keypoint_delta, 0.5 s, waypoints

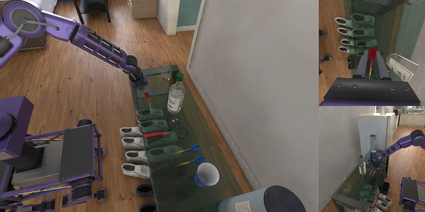R -48 664 589, 26 95 15, 93 -29 20, 22. Camera 753, 3 80 60, 100 -4 0

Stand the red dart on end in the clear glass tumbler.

R520426547533451606514450585
